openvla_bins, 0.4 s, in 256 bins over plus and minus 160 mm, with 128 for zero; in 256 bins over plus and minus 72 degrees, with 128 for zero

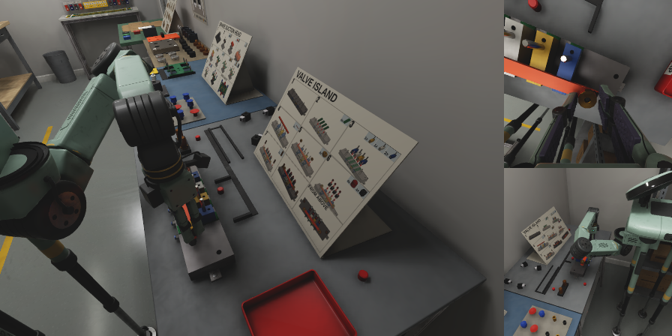R -136 116 526, 7 77 64, 71 41 -57, 35. Base. Camera 517, -6 -77 -64

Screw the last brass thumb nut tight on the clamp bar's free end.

128 128 128 123 72 82 59 128 128 128
